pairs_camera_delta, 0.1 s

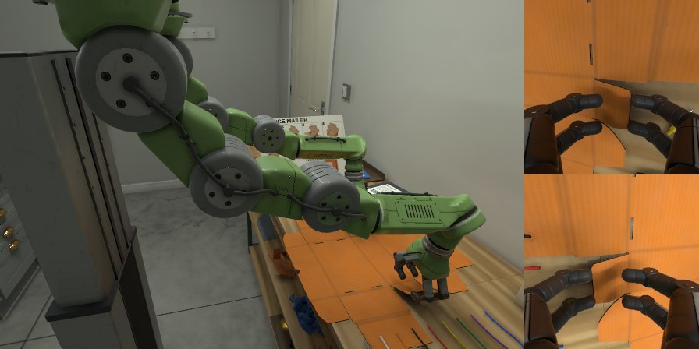R 381 281 737, -3 78 62, -22 -61 76, 32, tips 18 -29 130, 18 19 128, -18 20 128, -18 -28 129. L 317 163 995, 7 98 19, -21 -18 96, 30, tips 18 28 130, 18 -18 128, -18 -19 128, -18 28 130. Base. Camera 1464, -2 -91 -42

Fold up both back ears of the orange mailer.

R: position x=-2 y=-2 z=+5 rotation rx=+0.9 ry=-0.3 rz=+0.4 grip=+1 thumb thumb_x=+0 thumb_y=+2 thumb_z=+0 index index_x=+0 index_y=+2 index_z=+1 middle middle_x=+0 middle_y=+2 middle_z=+1 ring ring_x=+0 ring_y=+5 ring_z=+0 | L: position x=+2 y=+2 z=-5 rotation rx=-1.1 ry=+0.0 rz=-0.1 grip=+2 thumb thumb_x=+0 thumb_y=-1 thumb_z=+0 index index_x=+0 index_y=-3 index_z=+1 middle middle_x=+0 middle_y=-3 middle_z=+1 ring ring_x=+0 ring_y=-6 ring_z=+0 | base forward=+0 left=+0 turn_left=+0.0
